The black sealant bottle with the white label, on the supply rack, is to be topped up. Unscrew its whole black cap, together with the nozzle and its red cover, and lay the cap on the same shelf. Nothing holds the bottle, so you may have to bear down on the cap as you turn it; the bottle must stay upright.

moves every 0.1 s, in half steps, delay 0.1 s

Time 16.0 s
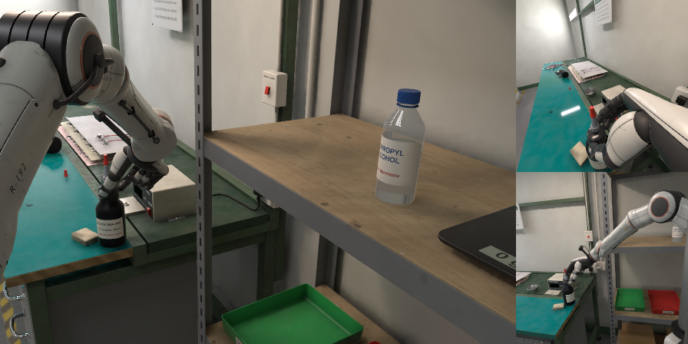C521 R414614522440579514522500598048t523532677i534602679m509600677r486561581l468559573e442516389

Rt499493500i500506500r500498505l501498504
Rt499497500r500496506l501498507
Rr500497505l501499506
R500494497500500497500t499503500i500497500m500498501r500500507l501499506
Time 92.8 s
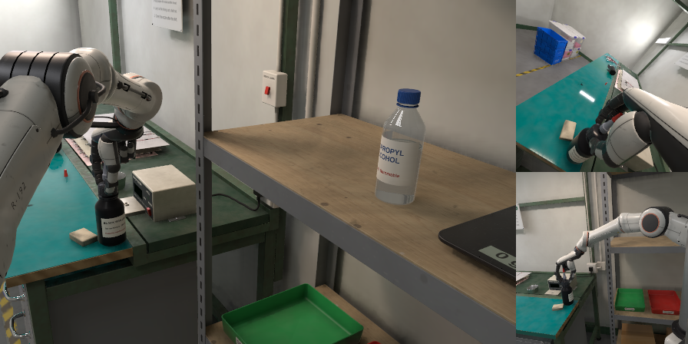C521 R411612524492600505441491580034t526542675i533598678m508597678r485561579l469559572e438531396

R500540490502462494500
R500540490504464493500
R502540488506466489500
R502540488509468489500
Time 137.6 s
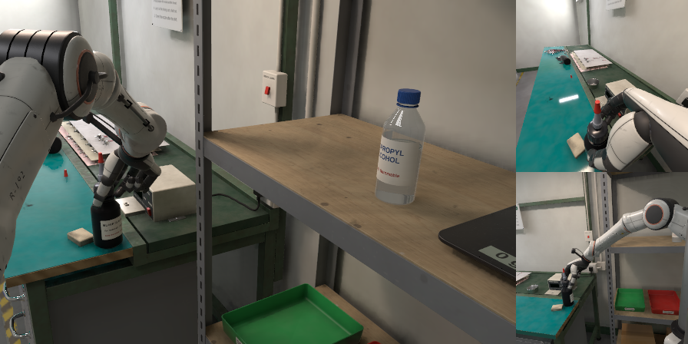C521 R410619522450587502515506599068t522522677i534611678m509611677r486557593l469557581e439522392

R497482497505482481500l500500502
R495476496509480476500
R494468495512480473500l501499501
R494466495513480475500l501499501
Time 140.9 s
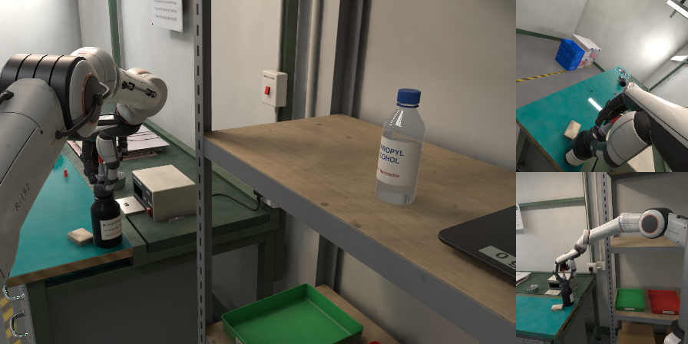C521 R409610521491599507431489571033t522540676i533594677m508595677r486557588l470556579e439529395

R502558488t502525493m500487496r499501496l500501497
R502560488r499501496l500501497
hold
Rr500501497l500501497
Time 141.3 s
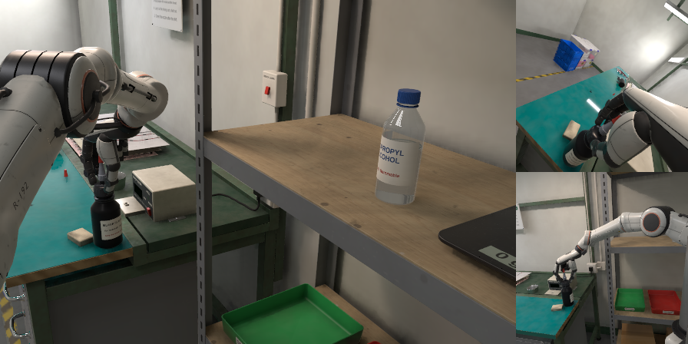C521 R409610521491599509431487571033t522541675i534594677m508596677r486557583l470558575e439528395

hold
R500560490494502498500
R500562487493514499500r499502499l500501499
R500566484490526502500
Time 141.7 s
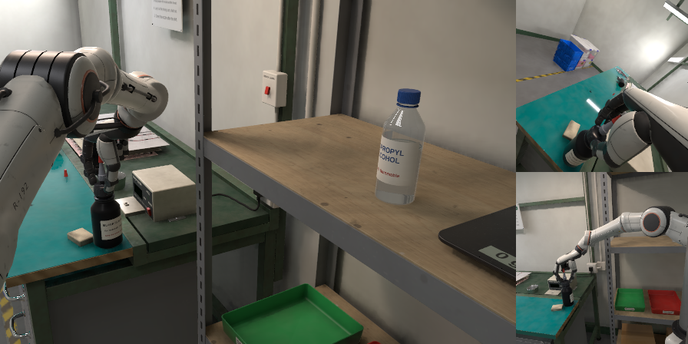C521 R409610521491599509433487573033t521541675i534594677m509596677r486558581l469559573e438526394

R500566484489534504500
R500566484489536504500r500502499
R499566486491536505500
R499564486491534505500
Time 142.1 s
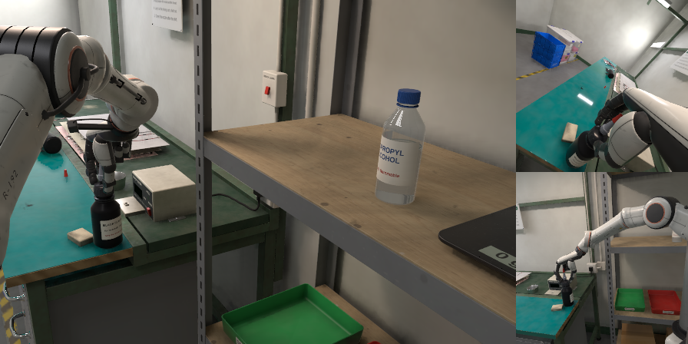C521 R408611520488599509453487587032t513542674i535593677m509599678r486560580l469560572e436518390

R500564487490522502500
hold
hold
R501564486489514507500
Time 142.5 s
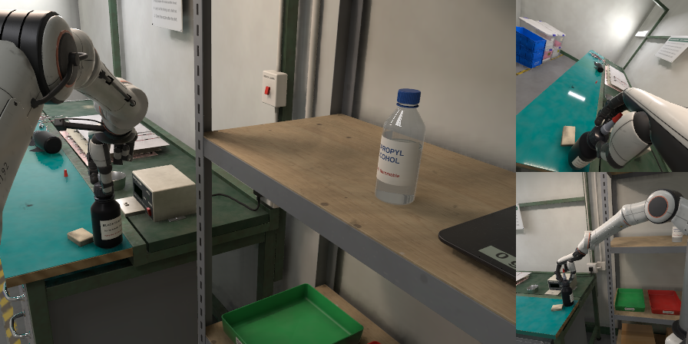C521 R408611520487599509464486592031t510543674i535592677m510599678r486561579l469560572e435516389

R501566486489526514500
R501566486488530518500
R500566487488528518500
R500566487490520512500
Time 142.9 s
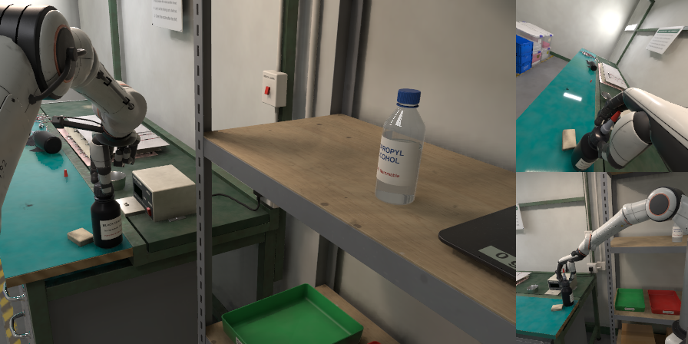C521 R407611520478597509481486597030t506545672i535591677m510601678r486561579l469560572e435514388

R500564487491510505500t517519497
hold
hold
R502562488493490499500
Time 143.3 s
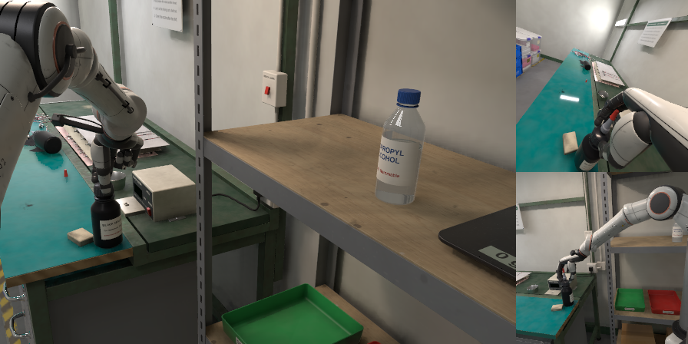C521 R407611520475596510485486598030t505546672i536591677m510602678r486561579l469560572e435514388

R506560489493476496500
R506548492492470494500
R507534495494472495500
R507518498494478498500
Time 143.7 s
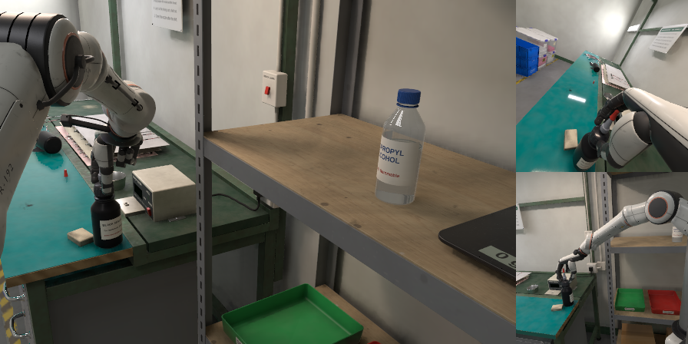C521 R408611520478597505466487593032t512544674i536593677m509600678r486561579l469560572e438520391

R507502498496486499500t508516496i497492498m499486496
R505500497497494500500t501506498i499497499m500496499
Rt496501499i501500500m501502500
Rt496501499i501501500m501503500
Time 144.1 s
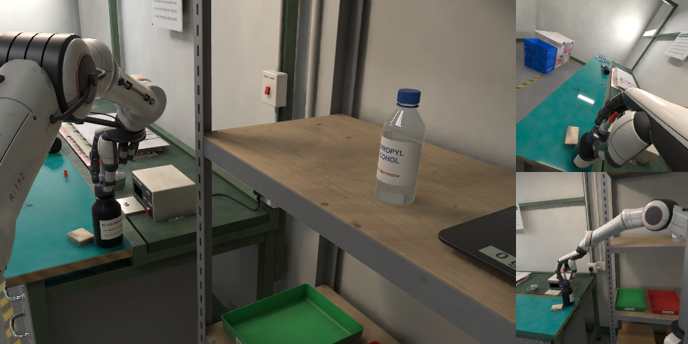C521 R409610521479598502457489590034t515541675i535594677m508599678r486561579l469560572e439523392

R502502494499500502500t497500499i500502500m501503500
Rt499499500i500503500m500503500
Rt501493500i499506500m500505500r500499502l500499502
Rt505485501i499513500m500510499
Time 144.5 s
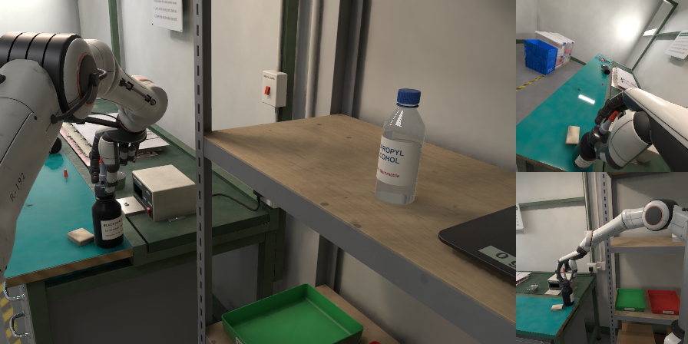C521 R409611520478598501457489590039t512540674i536597677m509603678r486561579l469560572e439523392

Rt507486502i498512501m500506500r500497508l501497507
Rt506491502i498506501m500502500r500498506l501499504
Ri499501500l501498507
Rt502499501m500499500r500500503l501499506
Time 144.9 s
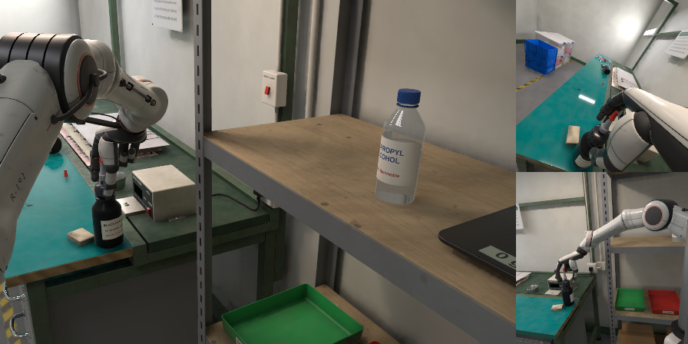C521 R409611520478598501458490590064t519525676i534610678m509610678r486558587l469557578e439523393

R501498498500502500500t501500500
R501500498496508505500t501500500r500500503
R503500500494516508500r500500503l500500501
R504502501491524511500r500500503
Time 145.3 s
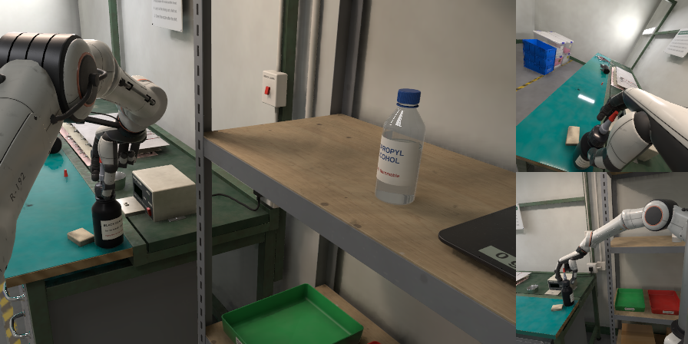C521 R409611521476597500462491592064t521524677i534609678m509610678r486558590l470556584e439523392

R504502501490528512500
R506504499491530514500r500499502
R506504499491530514500
R506502499493526512500
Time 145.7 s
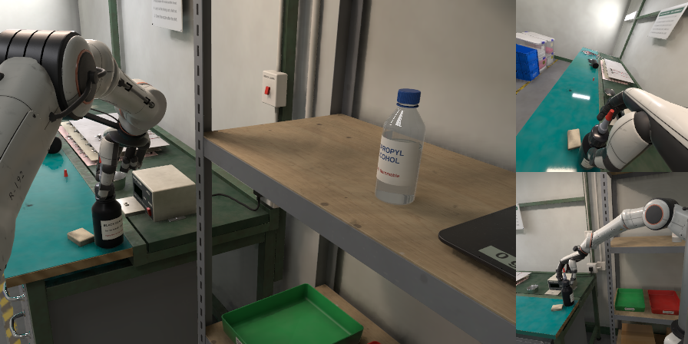C521 R409612521466594499483495598064t521524677i534609678m509610678r486557594l469556584e439521392

R504502498495524512500
R503502497497520510500
R503502497496514507500
R503500497497508503500
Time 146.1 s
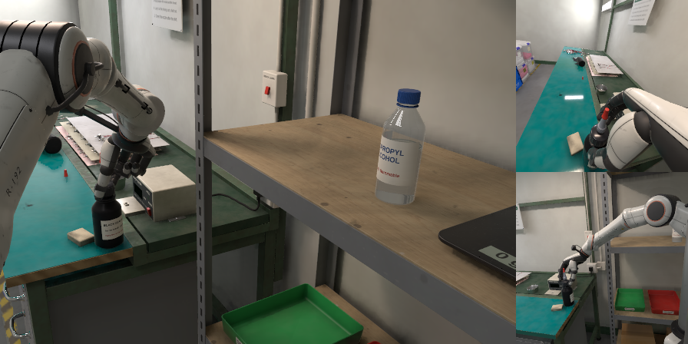C521 R409613522458591501501499600064t521524677i534609678m509610678r486557594l469556584e438519390

hold
hold
R501498498
Rt500503500i500498500m500497500
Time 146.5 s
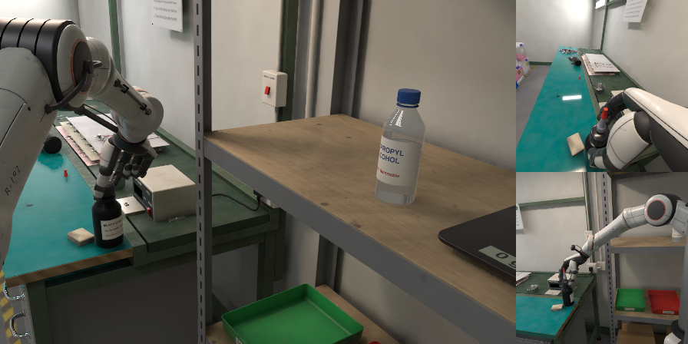C521 R410613522458591502503500600064t521524677i534609678m509610678r486557594l469556584e438519390

R504498498i500499500m500498499l501500500
Rt501511499i499495500m500495499r500501497l501500498
Rt500504500i500496500m500495500r500501500l501500500
R501498498t500507500i500491500m500491500r500500501l500500501
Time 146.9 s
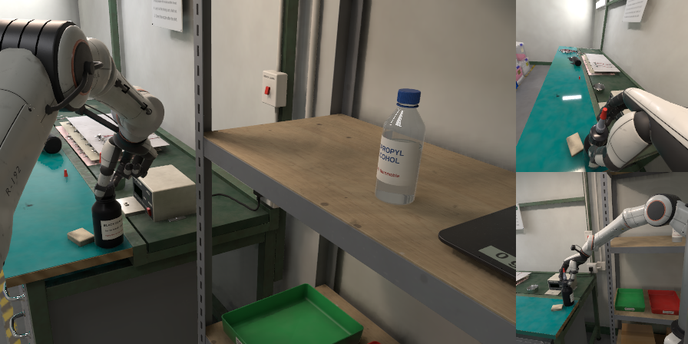C521 R410613522458591502503500600051t522532676i533605678m509604677r486557592l470556583e438519390

Rt500509500i500489500m500489500
Rt500510500i500489500m500488500
Rt500498500i500489500m500501500
Rt501510497i499498499m499497498r500500498l501500499
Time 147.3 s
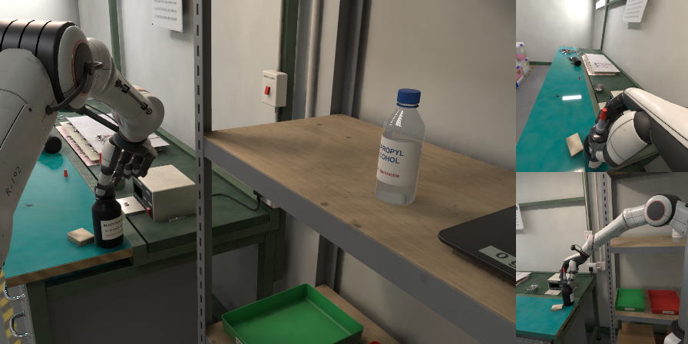C521 R410612522458591502503500600041t521533677i534594679m509597678r486557594l470556585e438519391

Rt502522494i498495497m499493496r500500496l501500496
Rt502526493i498494497m500490497r500500496
R503496497t502520495m500491497r500500496l501501496
R503494497t502521495i499490498m500490497r500500496l501501496
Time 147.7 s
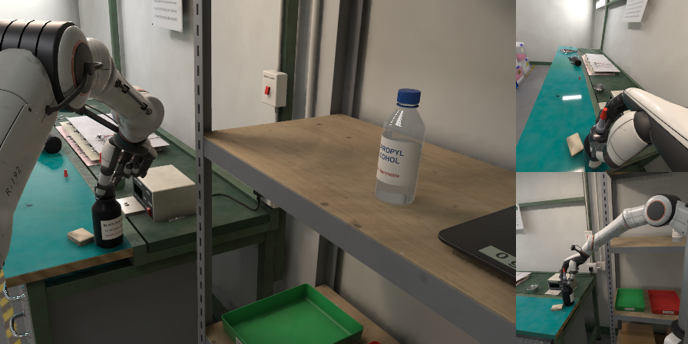C521 R410613522458591501503500600038t522537676i533597678m509597677r486557589l470556580e438519391

Rt502524493i499489497m499488496r500500496
R501494498t502525493i499488497r500501496l500501497
Rr499501496l500501497
Rm500488496r499501496l500501497
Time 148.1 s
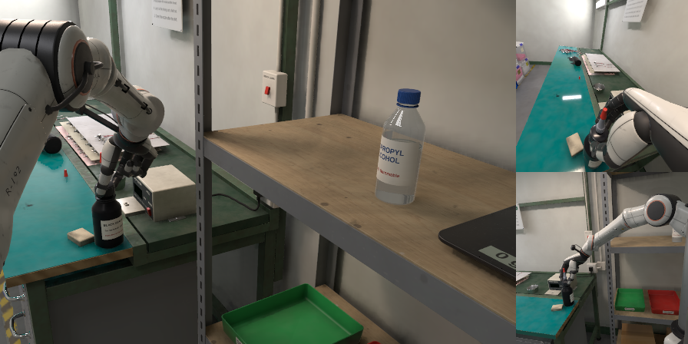C521 R410613522458591501503500600037t522538676i534596678m508597677r486557584l470558576e438519390

Rr499501497l500501497
hold
Rr500502498l500501498
hold
hold
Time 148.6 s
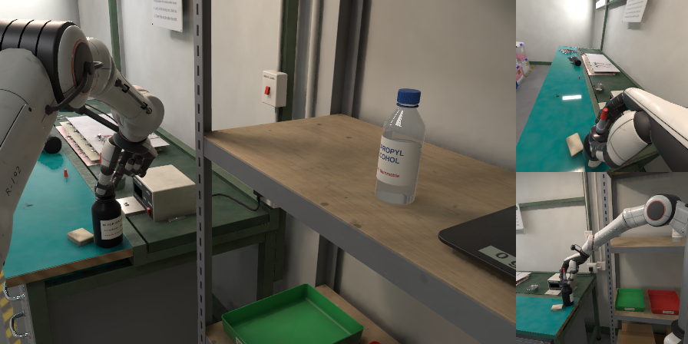C521 R410612522458591501503500600037t522538676i534596678m508597677r486560580l469559572e438519390

Rr499502499
hold
hold
hold
hold
hold
hold
hold
hold
hold
hold
hold
hold
hold
hold
hold
Rt501524493i498488497
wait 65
Rt501524494i498487497m501487496
hold
hold
hold
hold
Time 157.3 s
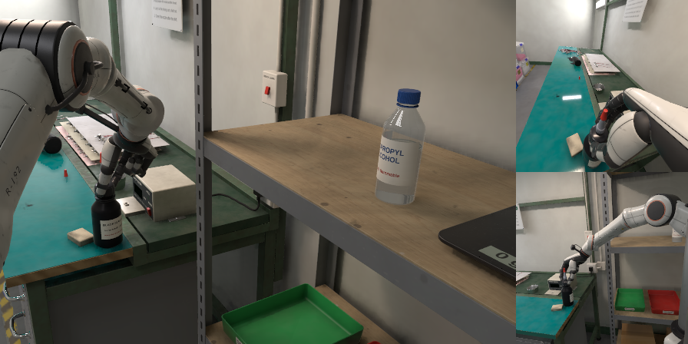C521 R410612522458591501503500600038t521537676i533595678m510596677r485561579l469559572e438519390

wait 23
Rt502525493
hold
hold
hold
hold
hold
hold
hold
hold
hold
hold
hold
hold
hold
hold
hold
hold
hold
hold
hold
hold
Rt503525493
hold
hold
hold
hold
hold
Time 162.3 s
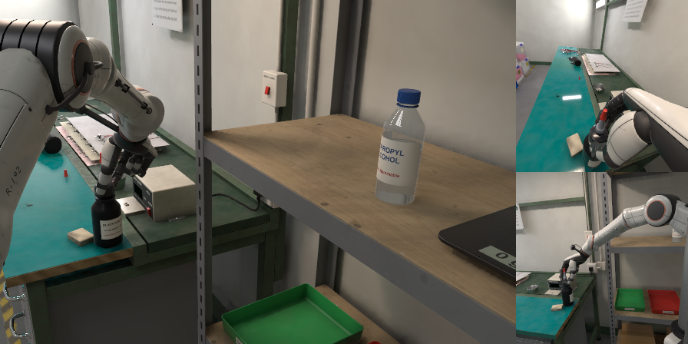C521 R410612522458591501503500600037t522537677i534595678m508596677r485561579l469559572e438519390

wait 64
Rt501525494i499489497m498488496
hold
hold
hold
hold
hold
hold
hold
hold
hold
hold
hold
hold
hold
hold
hold
hold
hold
hold
hold
Rt500524493m501489496
hold
hold
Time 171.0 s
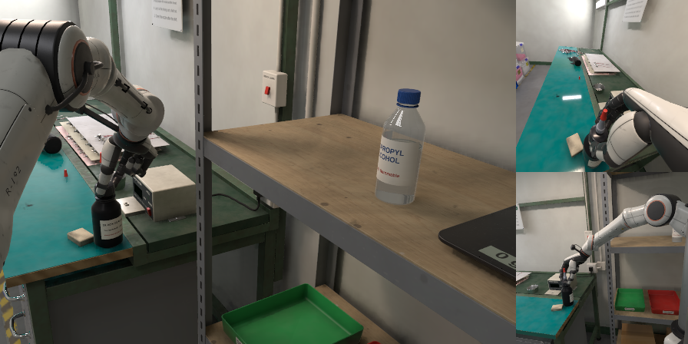C521 R410612522458591501503500600037t521537677i534595678m509596677r485561579l469559572e438519390

hold
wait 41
Rt502525493i498488496
hold
hold
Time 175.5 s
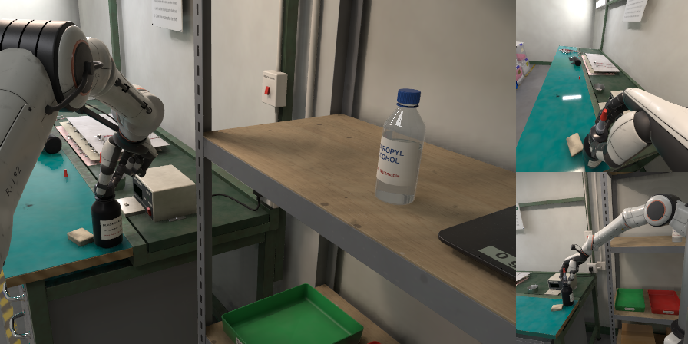C521 R410612522458591501503500600037t521537677i534595677m509596677r485561579l469559572e438519390

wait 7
Rt500513497i499494498m500494498
Rt499500500i500499500m500499500
R503498497t500499500i500501500m500501500
Rt500499500i500502500m500502500
Rt500499500i500502500m500502500
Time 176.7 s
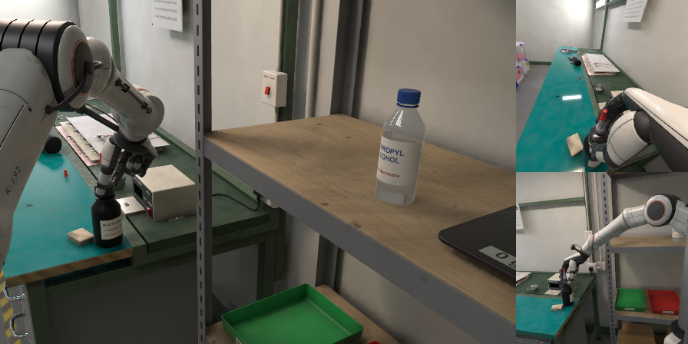C521 R410612522458591501503500600042t522535677i534597678m509598678r485561579l469559572e438519390

Rt500498500i500502500m500502500
R500498497t500497500i500503500m500502500
hold
hold
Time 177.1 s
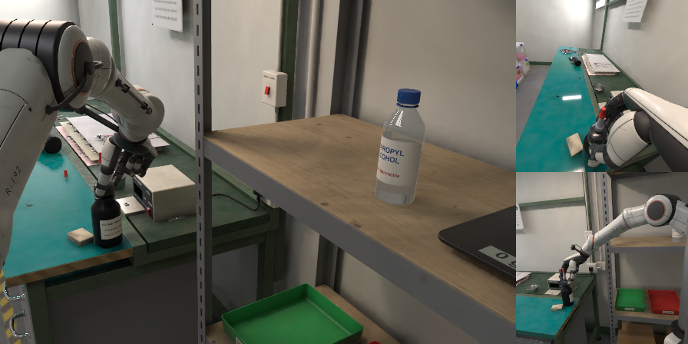C521 R410612522458591502503500600048t522532677i534601678m509601678r485561579l469559572e438519390

Rt500499500i500499500r500499502l500499502
Rt500508500i500496501m500494500r501496514l501496513
Rt500513500i500490501m500489500
R503498497t500509500i500496500m500496500
Rt500506498i499499499m500499499r500500501l501500501
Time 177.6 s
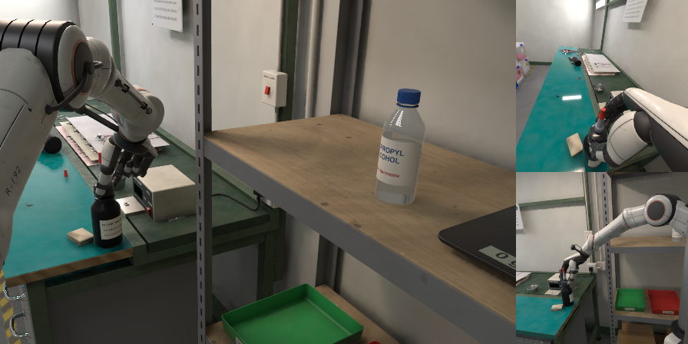C521 R410612522458591502503500600039t522536678i534597679m509596679r486557593l470555584e438519390

Rt501517494i498495497m499494496r500501496l501501496
Rt502525491i498488496m499488494r500500496
Rt502524493r500500496l501501496
Rt502525493i499486497m500487496r499500496l501501497
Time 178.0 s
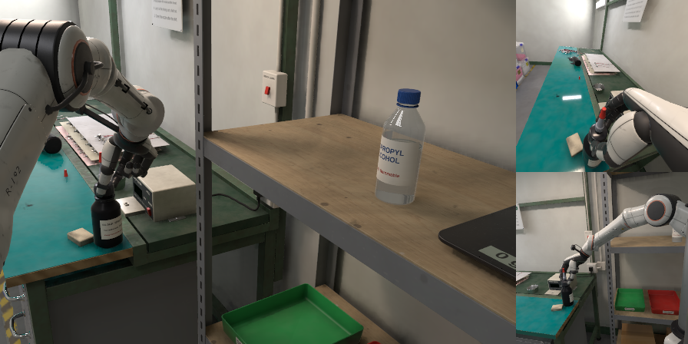C521 R410612522458591501503500600037t522539676i534598678m508597677r486557589l470556580e438519390

Rr499500496l500501497
Ri498486497r500501496l500501497
Rr500501496l500501497
Rt501513497i499493499m500494498r500500499l500500499
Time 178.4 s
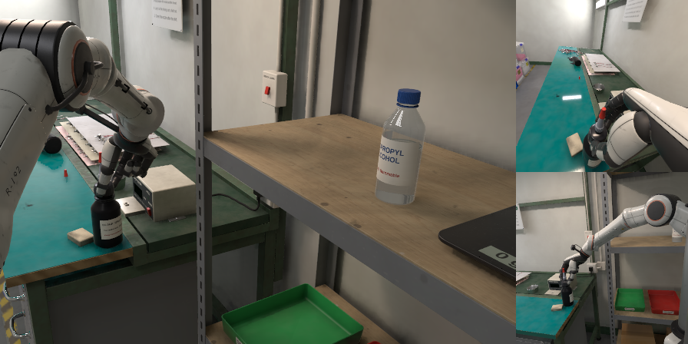C521 R410612522458591501503500600036t522539676i534597678m509597677r486558584l470558577e438519390

Rt500501500i501500500m499500500r500499502l500499502
Rt500499500i500501500m500501500l500500502
Rt500499500i500502500m500501500l501500502
Rt500498500i500502500m500502500
Rt500498500i500502500m500502500l501500500
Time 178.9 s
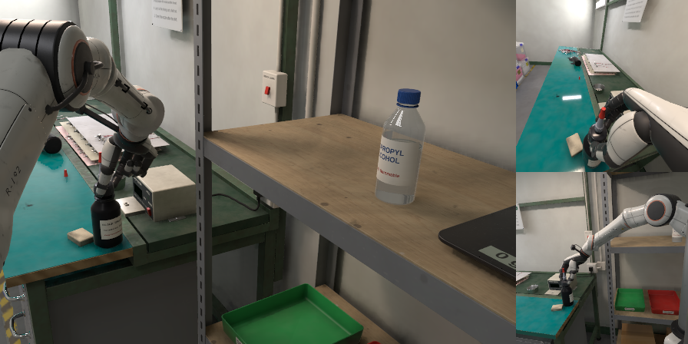C521 R410612522458591501503500600042t522536676i534601678m508600678r486557586l470557578e438519390

Rm500502500
Rt500497500r500500502l500499501
Rt500505500i499493500m500494500r500500508l500498507
Rt500511500i499488500m500488500
Ri500495500m500488500
